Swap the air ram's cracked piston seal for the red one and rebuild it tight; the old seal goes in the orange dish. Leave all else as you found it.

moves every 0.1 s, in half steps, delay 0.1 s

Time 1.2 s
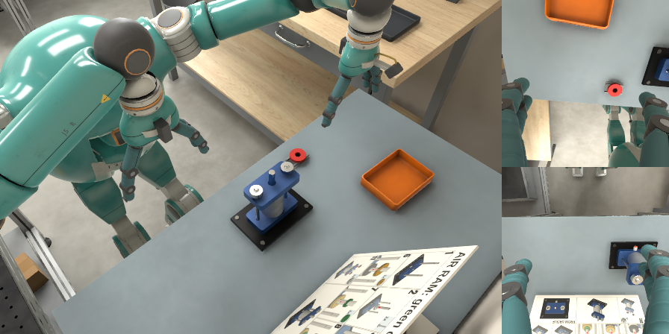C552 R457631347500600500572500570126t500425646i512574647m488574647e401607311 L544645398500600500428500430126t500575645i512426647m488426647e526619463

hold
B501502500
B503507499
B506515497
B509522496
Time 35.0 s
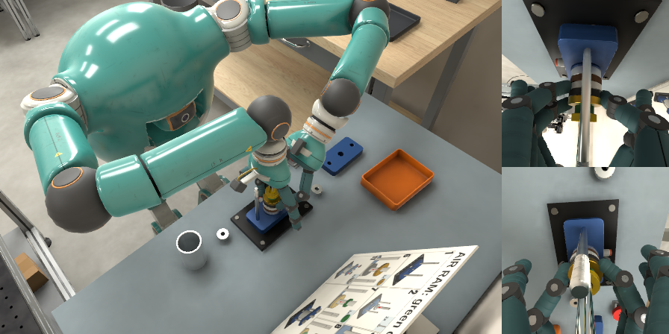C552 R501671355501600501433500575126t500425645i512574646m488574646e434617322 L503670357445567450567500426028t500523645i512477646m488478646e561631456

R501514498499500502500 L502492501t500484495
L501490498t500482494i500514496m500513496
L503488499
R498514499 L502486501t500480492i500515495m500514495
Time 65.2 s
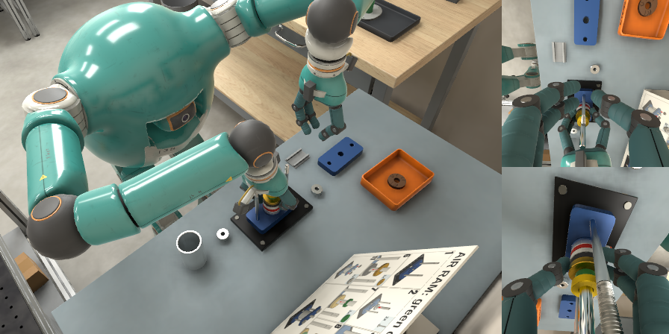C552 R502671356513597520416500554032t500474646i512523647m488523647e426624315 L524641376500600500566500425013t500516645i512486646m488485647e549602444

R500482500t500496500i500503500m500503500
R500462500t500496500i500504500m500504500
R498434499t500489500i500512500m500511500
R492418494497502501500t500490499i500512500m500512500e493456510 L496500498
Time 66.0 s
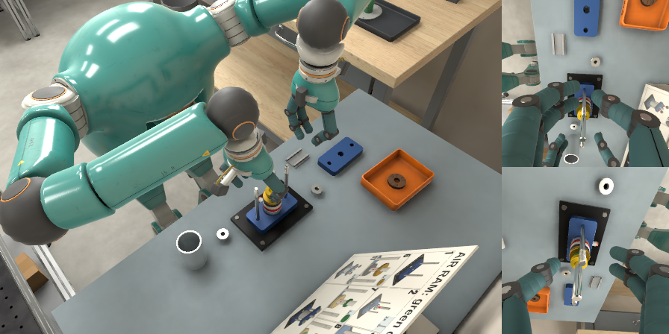C552 R491653349511598514420500561060t500461645i512537647m488537647e417614315 L517641370500600500566500425013t500516645i512486646m488485647e545600437

R419512447489516510500e428494484 L422502426
R419512447489516510500 L426506432500498500500
R418510448489516510500 L452528457
R422510450490514511500 L482552483
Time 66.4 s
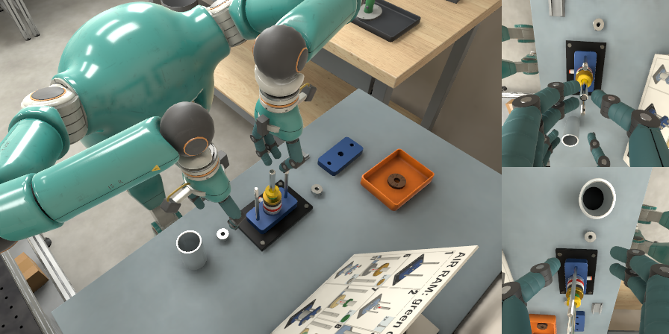C552 R472655337505600505429500570060t500461645i512537647m488538647e401614312 L503644356500600501567500426013t500516645i512486646m488485647e535599422

R439508460491512509500 L499564497
R460506472495508506500 L503564499
R480504486496504503500 L500550500
L500536500e504508500
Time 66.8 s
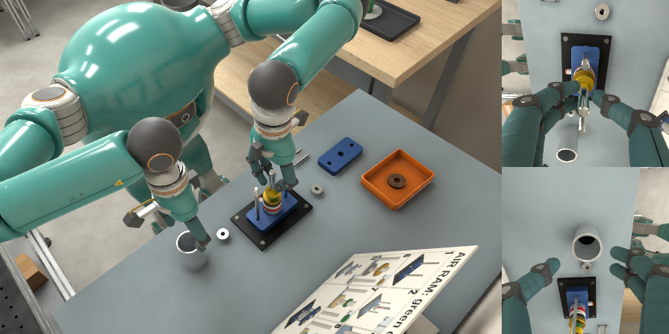C552 R463657330501600500433500574060t500461645i512537647m488538647e392615311 L502657356500600500567500426013t500516645i512486646m488485647e538605421

Re501492503 L500522500
L502514501
L500510500
L500512500i500499501m500499500
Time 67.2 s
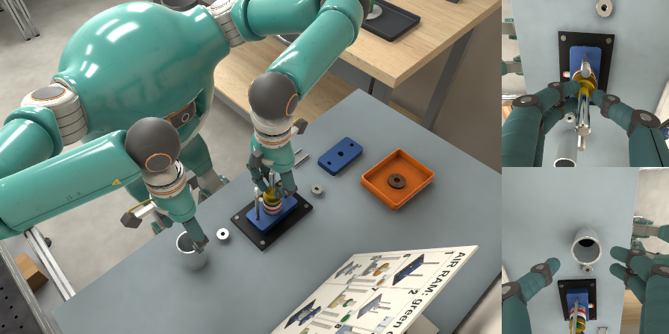C552 R462657331501600500433501574060t500461645i512537647m488538647e392614311 L502660356500600500567500426012t500516645i512487646m488487646e539605421

hold
L503508499
L503490499i500497502
L501464498i500497502m500497502
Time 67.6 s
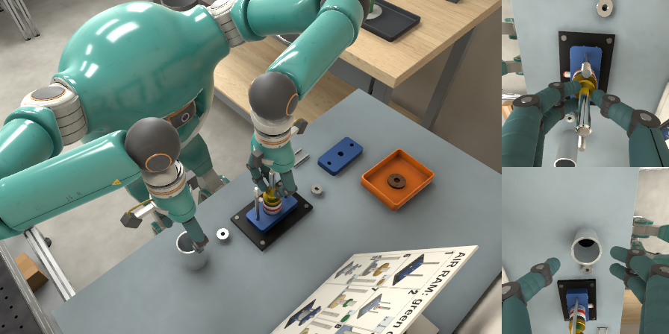C552 R463657330501600500433500574060t500461645i512537647m488538647e392614311 L503659356500600501567500426013t500516645i512486647m488486646e538605421

L499432497m500499501
L503416504i500500499
L517424519
L535444534
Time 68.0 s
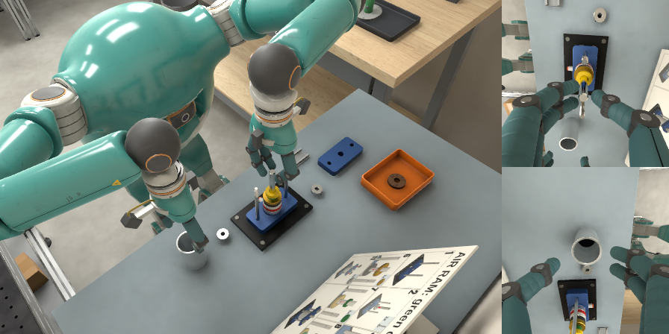C552 R462657330501600500433501574060t500461645i512537647m488538647e392614311 L504644357500600500567500426014t500516645i512485647m488485647e536599423

L541470539
L536492537
L521500521
hold
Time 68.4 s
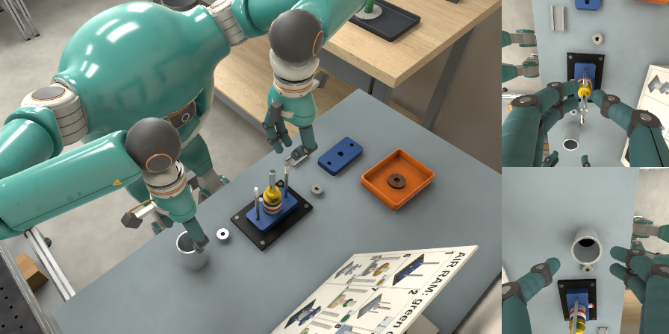C552 R463657331501600500433500574060t500461645i512537647m488538647e392614311 L511640364500600500567500426014t500516645i512485646m488485647e541598431

L500500500
hold
R500502500 L503502504t500504500i500496500m500496499
R499518502 L516506514t500513500i500488500m500488499
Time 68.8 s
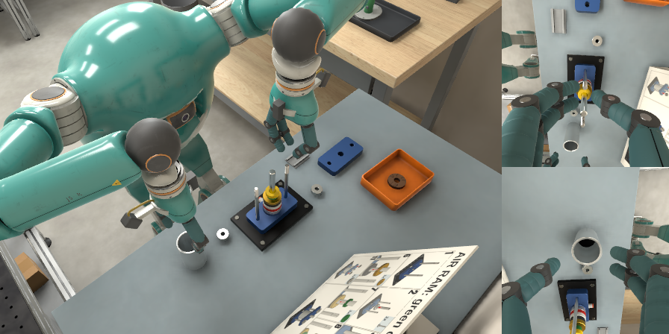C552 R463657330501600500433500574060t500461645i512537647m488538647e392614311 L511640364500600500567500426015t500516646i512484646m488484647e541598431

R501534503 L530512530t500520500i500480500m500480500
R502544501 L550522548t500523500i500477500m500477500
R500546500 L566530562i500483500
R498536499 L572534567e537520581
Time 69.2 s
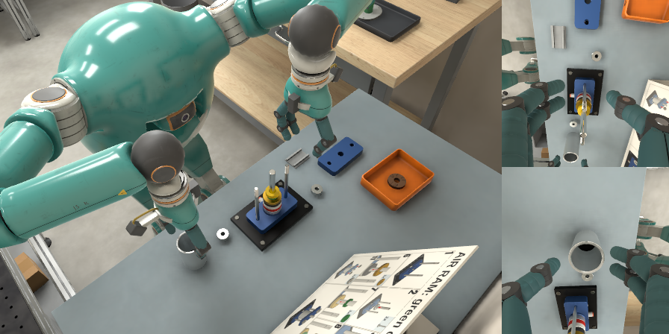C552 R463666331501600500433500574060t500461645i512538647m488538647e391618310 L522644374500600500567500426061t500540646i512462647m488462647e548602442

R498524499 L572536567
R498512499 L571540566
R500504500 L567550565
L555566552
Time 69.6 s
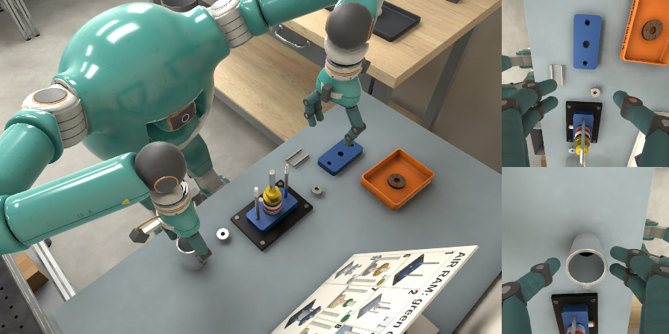C552 R462669331501600500433501574060t500461645i512538647m488538647e391619310 L537654388500600500567500426067t500543646i512459646m488459646e555608460

L541578539
L525572523
L512554508
L504528502
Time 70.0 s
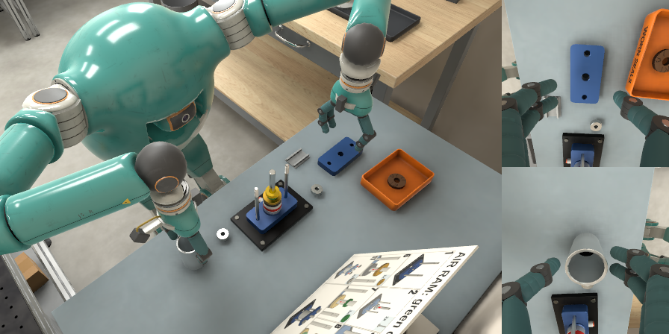C552 R462669331501600500433500574060t500461645i512538647m488538647e391619310 L543668394500600500567500426067t500543646i512458646m488458646e557615467

L500508500
hold
L500500500
Rt500504500i500496500m500496500 L500504500
Rt500512500i500488500m500488500 L500518500e499496502
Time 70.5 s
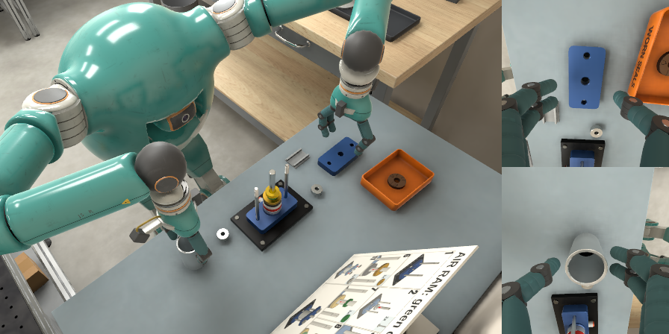C552 R462669331501600500433500574060t500461645i512537647m488538647e391619310 L543669394500600500567500426067t500543646i512458646m488458646e557615467

R502502501t500512500i500488500m500488500 L502534501e502504501
Rt500512500i500488500m500488500 L501542503e504512502
Rt500502499i500499499m500498499 L501546503
Rt500507498i500495498m500494498 L502536501
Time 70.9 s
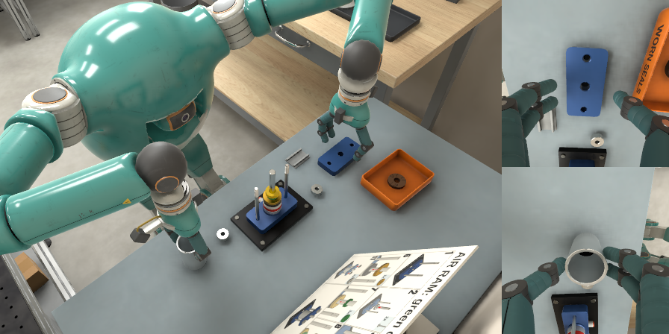C552 R463669331501600500433500574041t500470646i512528647m488529647e391619310 L543677394500600501567500426067t500543646i512458646m488458646e558617467

R500500500t500514496i500490497m500490497 L502524501
R500494500t500516495i500489497m500488497 L500512500
R500482500t500517495i500487497m500486497 L500504500
R500456500e506478507
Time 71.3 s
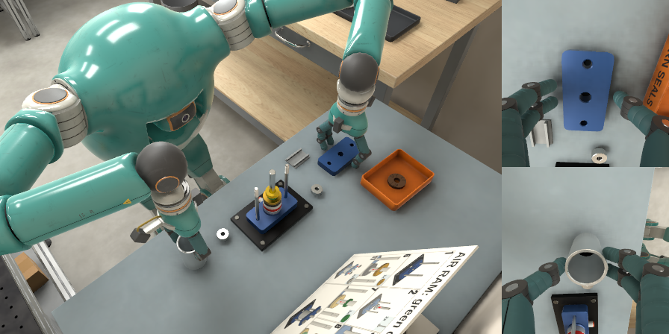C552 R463668331501600500433500574040t500471645i512528646m488529647e391619310 L543681394500600500567500426067t500543646i512458646m488458646e558618467

R500430500e505470509
R499410502m500486496e506464511
R499400502e516462514
R502396501e519460516
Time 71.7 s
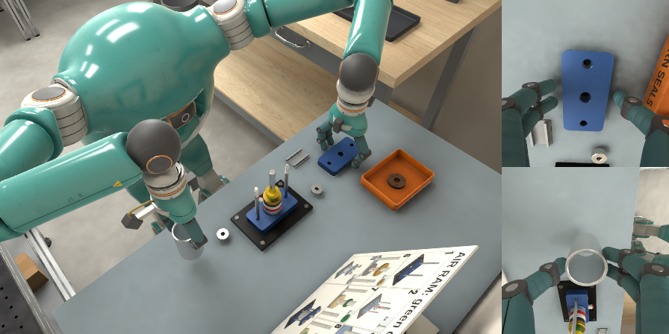C552 R462652331501600500433501575039t500471645i512527646m488528647e393611312 L543682394500600500567500426067t500543646i512458646m488458646e558618467

R505398504e521452521
R518404513e532444526
R535412523e553448529
R558432536e571458531
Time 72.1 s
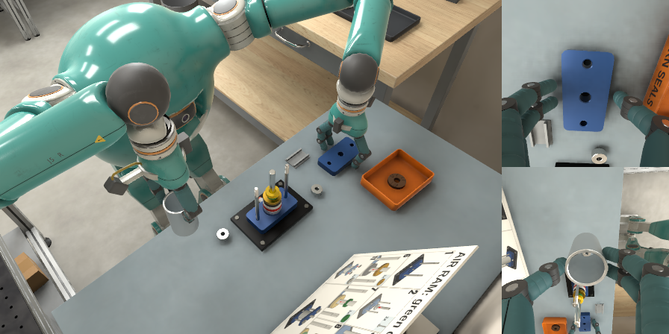C552 R465631333501600500433500574039t500471645i512527646m488528647e400600317 L543681394500600500567500426067t500543646i512458646m488458646e558618467

R574458546e584468533
R584478552e587476536
R587492554500500500500e587482541
R587498554e585486544
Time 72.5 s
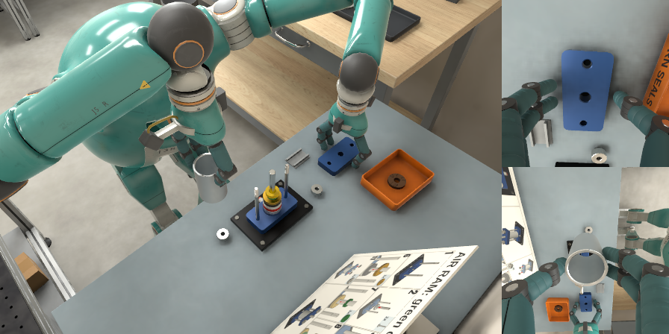C552 R481622343500600500433500574039t500471645i512527646m488528647e419595325 L543682394500600500567500426067t500543646i512458646m488458646e558618467

R585500553e580490546
R576516549e569500541
R563534540
R535558523
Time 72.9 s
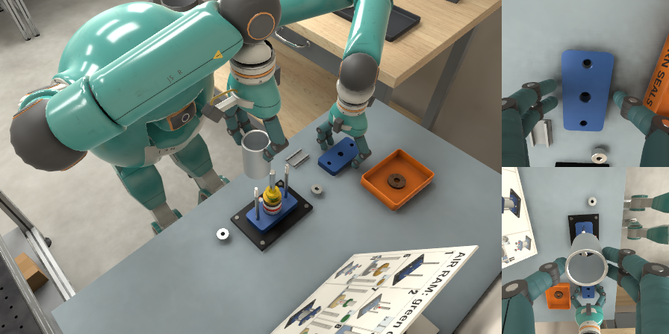C552 R499625354500600500433500574039t500471645i512527646m488528647e434595334 L543682394500600500567500426067t500543646i512458646m488458646e558618467

R512576508
R500584500e492534470
R498580499e494528475
R500560500
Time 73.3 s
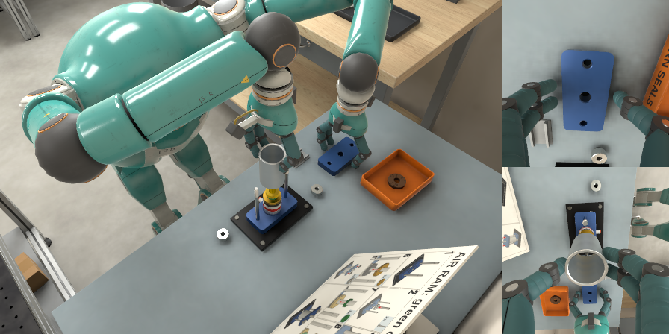C552 R502641356500600500433500574039t500471645i512527646m488528647e434602329 L543681394500600500567500426067t500543646i512458646m488458646e558618467

R500538500
R500518500
R500506500
hold
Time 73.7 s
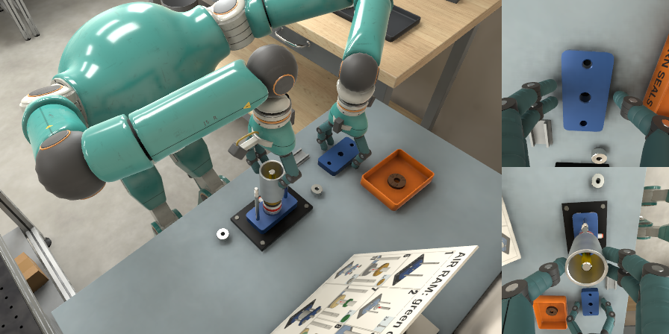C552 R502648356500600500433500574039t500471645i512527646m488528647e434604327 L543681394500600500567500426067t500543646i512458646m488458646e558618467

hold
R500508500t500518495i500486497m500485496 Lt500496500i500504500m500504500
R500516500503500499500t500519494i500485496m500484496 L500502500t500488500i500512500m500512500
R500520500 Lt500488500i500512500m500512500
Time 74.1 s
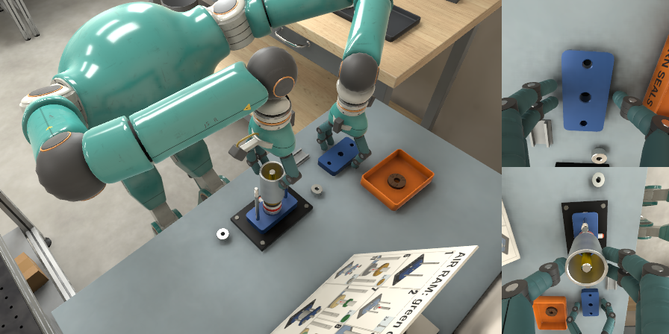C552 R502650356500600501433500574039t500471645i512527647m488528647e434605327 L543682394500600500567500426060t500539646i512462646m488462646e558618467

R498522499t500520494 L500502500t500489500i500511500m500511500
R500522500 Lt500496499i500503500m500503500
R500524500 Lt500488497i500508498m500508498
R500526500 Lt500480494i500514497m500514497
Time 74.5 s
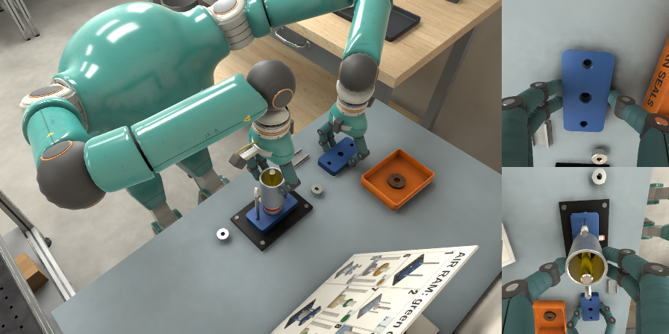C552 R502655356501600501433500574039t500472645i512527647m488528647e434608325 L543682394500600500567500426050t500534646i512467647m488467647e558618467

R500528500
R500526500e499504497 Lt500479494i500516496m500517496
R499522502
R499516502
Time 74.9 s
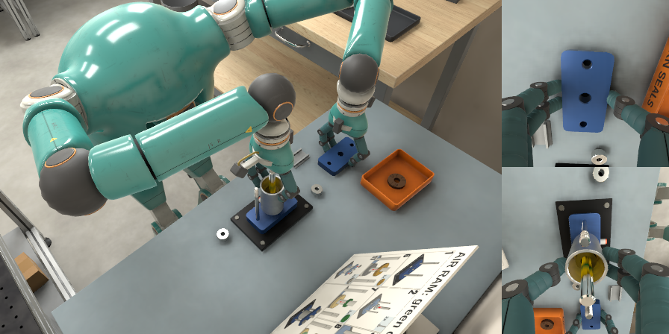C552 R502661356501600501433500574039t500472645i512527647m488528647e434610324 L543682394500600500567500426048t500533645i512468646m488467646e558618467

R498512499
hold
R500502500
hold
hold
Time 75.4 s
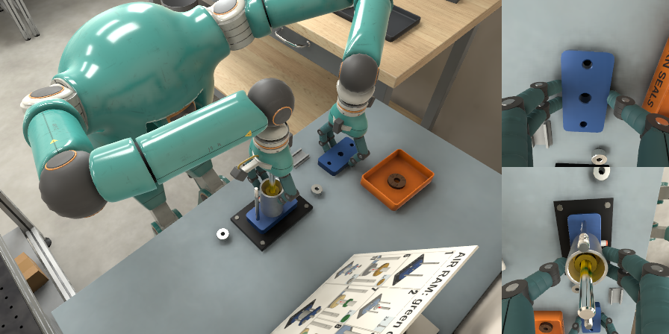C552 R502662356501600501433500574039t500472645i512527647m488528647e434610324 L543682394500600500567500426048t500533645i512468646m488468646e558618467

R503504499t500510497i500492498m500491498 L500486500
R503506499t500501500i500499500m500499500 L500468500
Rt500498500i500501500m500501500 L500438500
R500500500t500497500i500503500m500503500 L498412499
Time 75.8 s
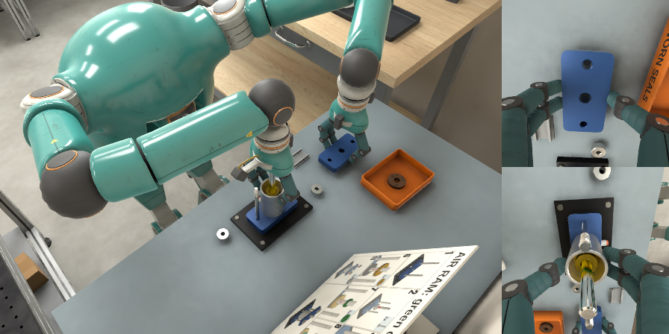C552 R502663356501600501433499574042t500470645i512529647m488530647e434611324 L543675394500600500567500426048t500533645i512468646m488467646e558616468

R498480499t500497500i500504500m500504500 L498400499
R491460496t500492500i500508500m500507500 L496396498501502498500e486462491
R458460480502500496500t500494500 L495396496e484460486
R425474463503500495500 L490400489500500500500e484462477
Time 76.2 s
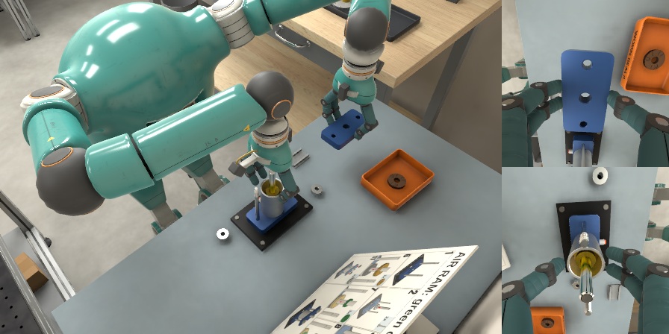C552 R499657354502600502433500574055t500464645i512535647m488536647e430608323 L543653394501600500566500425048t500533645i512468646m488468646e555609466

R404490450505500494500i500502500 L472412471
R405508449507500494500 L452430456
R424542460e408524466 L437460442
R448568474503500499500e432530475 L429482434
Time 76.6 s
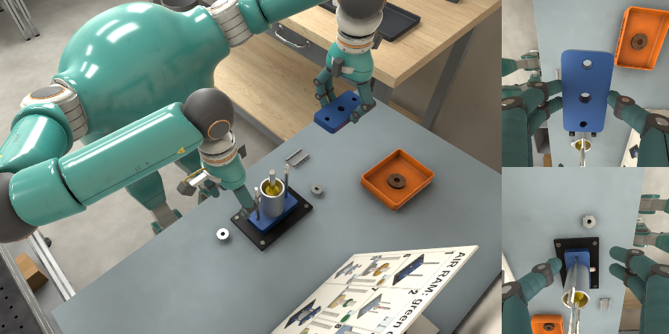C552 R479659344506600505433500574057t500463645i512537647m488537647e408611313 L534638385500600500567500425048t500533645i512468646m488468646e551602455

R475570488e466528484 L426496432
R493556497 L424500431
R500530500500500500500 L424500431
L425500429
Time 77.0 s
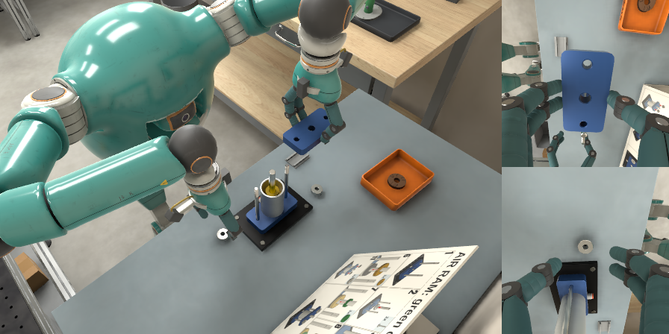C552 R476671343506600506433500574057t500463645i512537647m488537647e403616311 L517638370501600501567500425048t500533645i512468646m488468646e544598437

L427500430
L430502436
L451510455
L474516475
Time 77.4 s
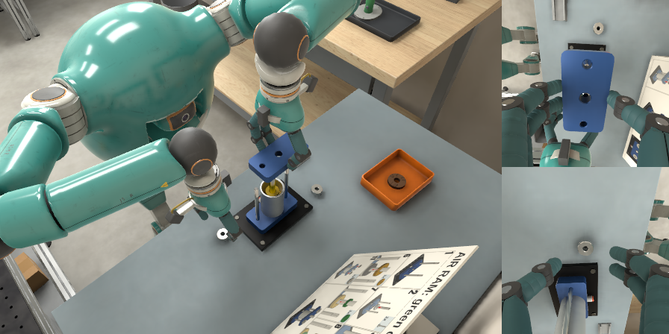C552 R476671342506600506433500574057t500463645i512537647m488537647e403616311 L503639357501600501567500425048t500533645i512468646m488468646e535597423

L491512491
hold
L500500500
hold
hold
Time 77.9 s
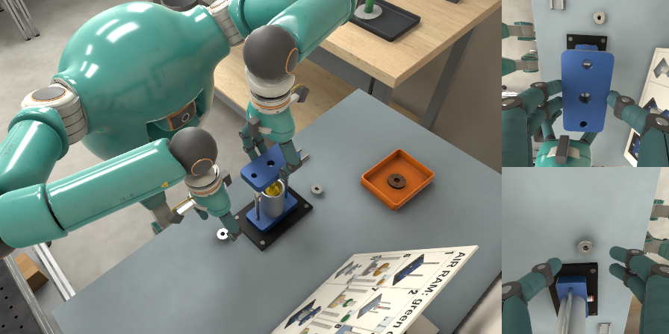C552 R476671343506600506433500574057t500463645i512537647m488537647e403616311 L502641356500600500567500425048t500533645i512468646m488468646e534598421

L502502501
L502508501
L502510501
L502508501
L500506500
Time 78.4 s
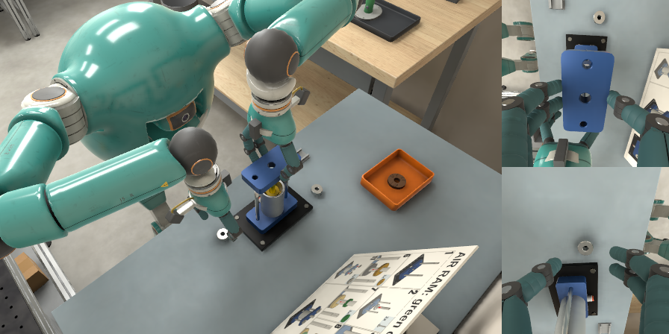C552 R476671343506600506433500574057t500463645i512537647m488537647e403616311 L502642356500600500567500425048t500533645i512468646m488468646e535599421

L500504500
L500504500
L500504500e497496501
L500506500e497496501
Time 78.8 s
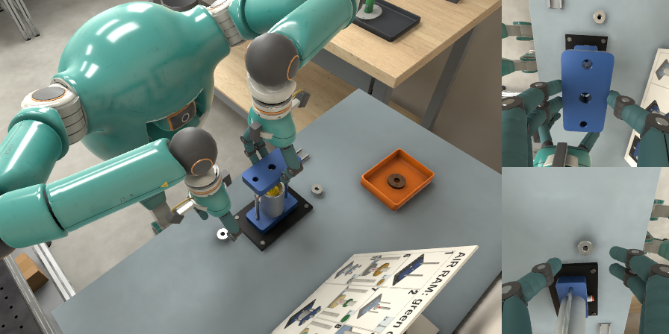C552 R476671343506600506433500574057t500463645i512537647m488537647e403616311 L502644356500600500567500425048t500533645i512468646m488468646e535599422

L498508499
L497510501
L499510502
L500508500
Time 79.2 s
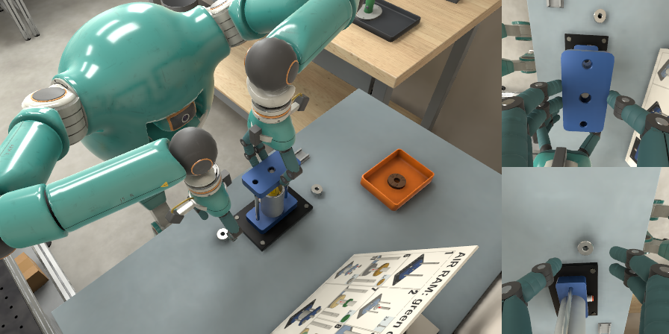C552 R476671343506600506433500574057t500463645i512537647m488537647e403617311 L502646356500600500567500425048t500533645i512468646m488468646e535600422

L500508500
L500506500
L500504500
L500506500
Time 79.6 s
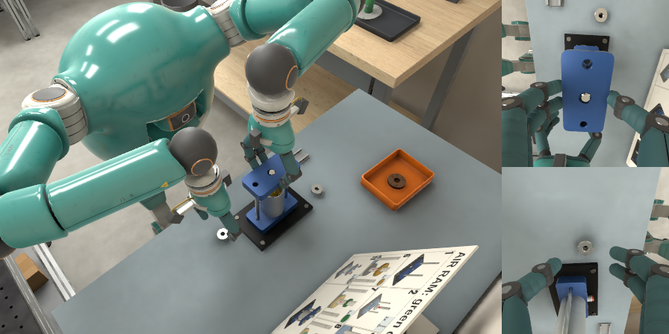C552 R476671343506600506433500574057t500463645i512537647m488537647e403617311 L502648356500600500567500425048t500533645i512468646m488468646e536600422

L500510500
L500510500
L500510500
L498510499
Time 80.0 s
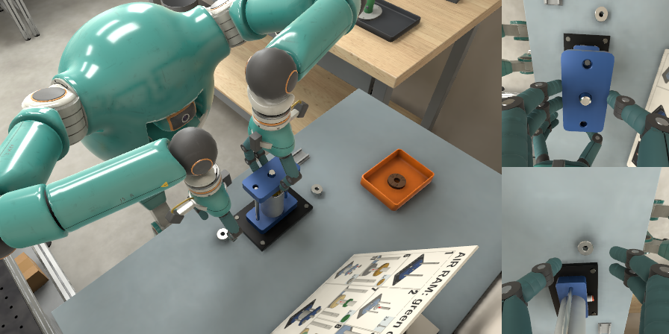C552 R476671343506600506433500574057t500463645i512537647m488537647e403617311 L502650356500600500567500425048t500533645i512468646m488468646e536601422

L498510499
L500510500
L500510500
L500510500
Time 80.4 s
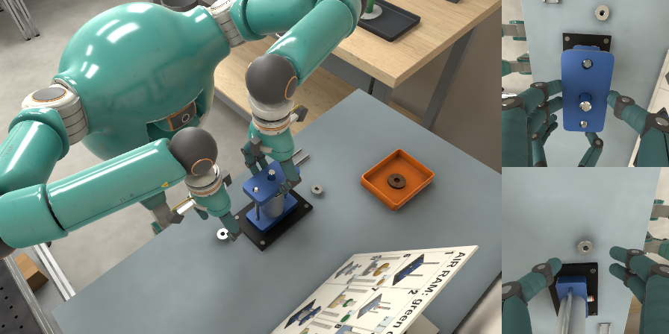C552 R476671343506600506433500574057t500463645i512537647m488537647e403617311 L502653356500600500567500425048t500533645i512468646m488468646e537602421

L500510500
L500510500
L500508500
L500508500
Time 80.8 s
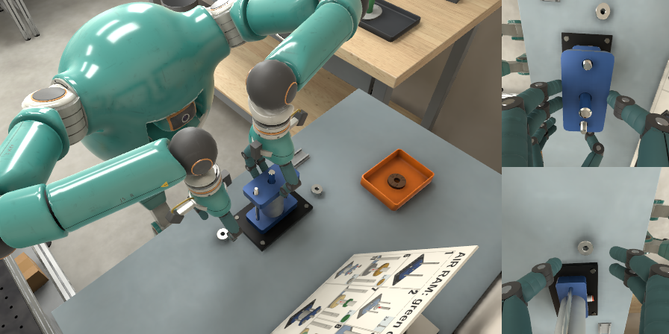C552 R476671343506600506433500574057t500463645i512537647m488537647e403617311 L502655356500600500567500425048t500533645i512468646m488468646e538603421

L500508500
hold
L498502499
hold
hold
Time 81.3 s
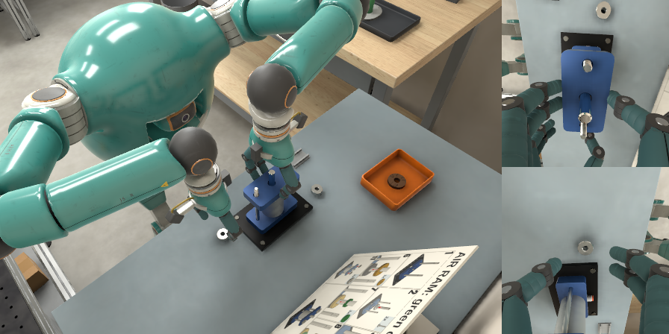C552 R476671343506600506433500574057t500463645i512537647m488537647e403617311 L502656356500600500567500425048t500533645i512468646m488468646e538604421

Rt500505500i500495500m500495500 L500506500t500486497i500511498m500511498
Lt500497500i500503500m500503500
Ri500495500m500495500 Lt500501500i500499500m500499500
Rt500505500i500495500m500495500 L500500500502500501500t500502500i500498500m500497500
R500500500t500505500i500495500m500495500 L500484500t500503500i500496500m500496500
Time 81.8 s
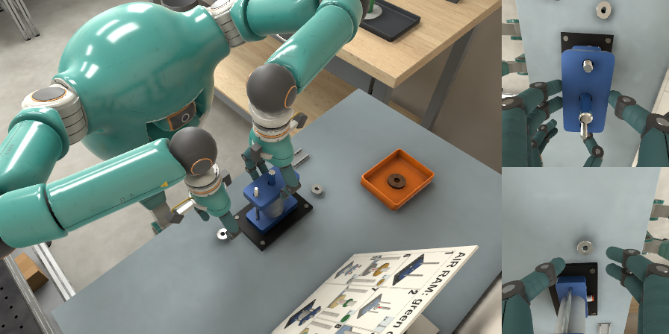C552 R476671343506600506433500574047t500468645i512531647m488532647e403617311 L502656356500600501567500425053t500535646i512466646m488466646e538604421

Rt500505499i500496499m500496499 L505464504t500505500i500495500m500495500
Rt500502500i500498500m500497500 L533458520497500501500
Rt500506499i500495499m500495499 L564466537496500505500
Rt500499500i500500501m500499500 L586482547495500506500
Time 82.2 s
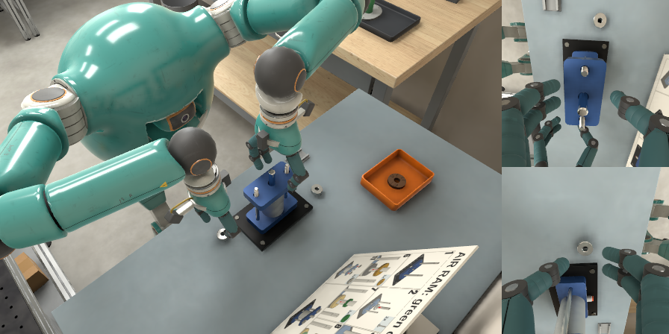C552 R476671343506600506433500574037t500473645i512527646m488527646e403617311 L509649360499600499567500425061t500540646i512462646m488462646e541602428

Rt500499501 L590500549493500506500e549512580
Ri500501500 L579530544495500506500
L563556536496500505500
L537580520
